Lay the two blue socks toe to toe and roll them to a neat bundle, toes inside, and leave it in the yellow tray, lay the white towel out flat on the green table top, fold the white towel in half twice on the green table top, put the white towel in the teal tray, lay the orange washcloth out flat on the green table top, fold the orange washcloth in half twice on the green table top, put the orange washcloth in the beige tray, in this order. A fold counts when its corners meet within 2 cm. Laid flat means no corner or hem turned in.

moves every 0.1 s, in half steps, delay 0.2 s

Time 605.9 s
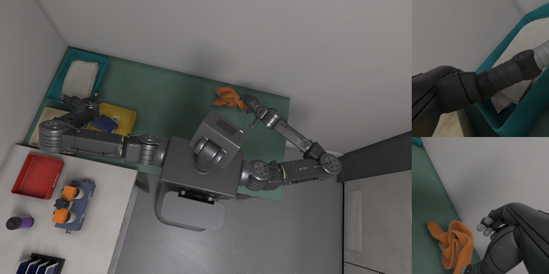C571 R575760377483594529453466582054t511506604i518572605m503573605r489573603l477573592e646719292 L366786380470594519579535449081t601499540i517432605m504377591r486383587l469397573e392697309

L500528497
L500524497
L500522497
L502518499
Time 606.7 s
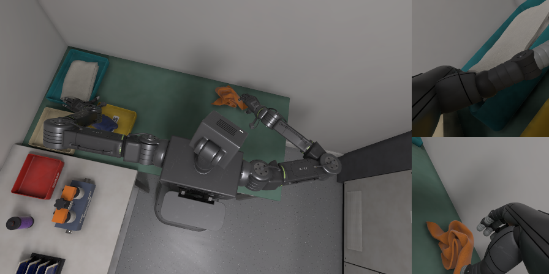C571 R575760377483594529453466582054t511506604i518572605m503573605r489573603l477573592e646719292 L365795380470594519579535449081t601499540i517432605m504377591r486383587l469397573e392703313

hold
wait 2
L502502499
L501502502
L501502502
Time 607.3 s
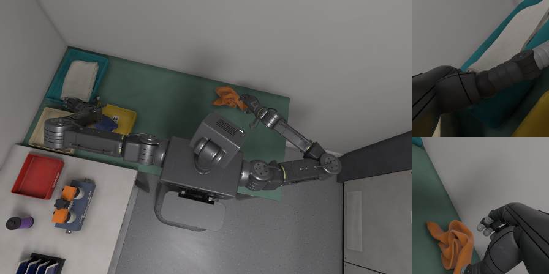C571 R575760376483594529453466582054t511506604i518572605m503573605r489573603l477573592e646719292 L366796380470594519579535449081t601499540i517432605m504377591r486383587l469397573e392703314

hold
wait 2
L504500499
L510500499
L514500501
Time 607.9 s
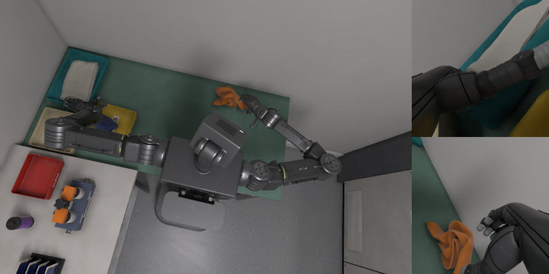C571 R575760376483594529453466582054t511506604i518572605m503573605r489573603l477573592e646719292 L366796381470594519579535449081t601499540i517432605m504377591r486383587l469397573e392704314

L516500500
L517500498
L518500500
L517500501
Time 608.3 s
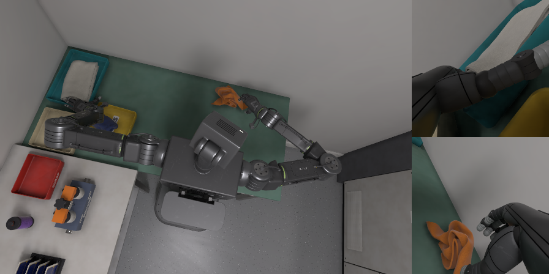C571 R575760376483594529453466582054t511506604i518572605m503573605r489573603l477573592e646719292 L367796381470594519579535449081t601499540i517431605m504377591r486383587l469397573e392704314

L517500501
L517500501
L517498501
L515498503
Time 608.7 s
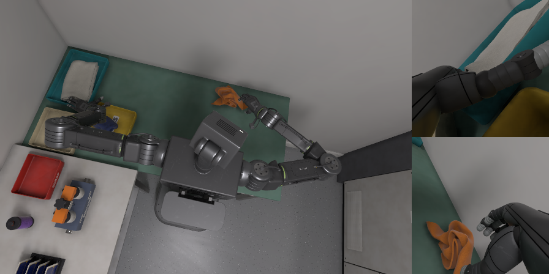C571 R575760376483594529453466582054t511506604i518572605m503573605r489573603l477573592e646719292 L370796381470594519579535449081t601499540i517431605m504377591r486383587l469397573e392704315

L515500503
L515500503
L515500503
L515500503
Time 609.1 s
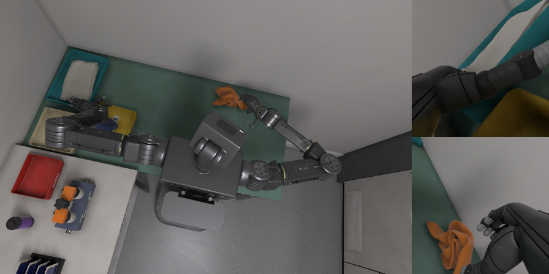C571 R575760376483594529453466582054t511506604i518572605m503573605r489573603l477573592e646719292 L373796381470594519579535450081t601499540i517431605m504377591r486383587l469397573e392705315

L515500503
hold
hold
hold
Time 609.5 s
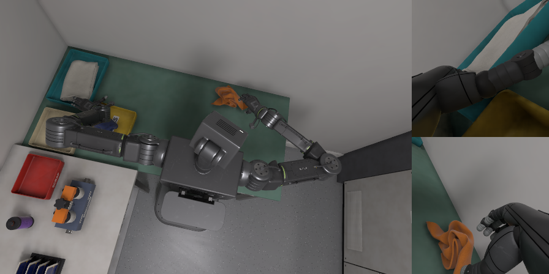C571 R575760376483594529453466582054t511506604i518572605m503573605r489573603l477573592e646719292 L375796382470594519579535449081t601499540i517431605m504377591r486383587l469397573e392705315

hold
L499496496
L498492494
L496486493
L496482493
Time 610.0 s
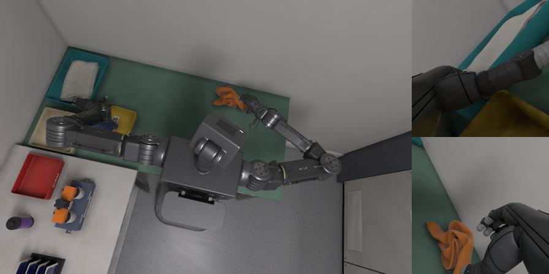C571 R575760376483594529453466582054t511506604i518572605m503573605r489573603l477573592e646719292 L376796382470594519579535449081t601499540i517431605m504377591r486383587l469397573e392706316

L496476493
L493470492
L493464492
L493458492
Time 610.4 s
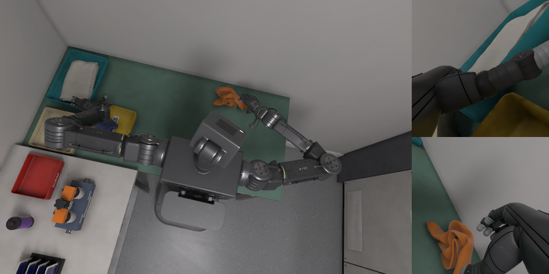C571 R575760377483594529453466582054t511506604i518572605m503573605r489573603l477573592e646719292 L375793381470594519579535449081t601499540i517432605m504377591r486383587l469397573e392704314

L493450492
L493444492
L493436492
L493434492
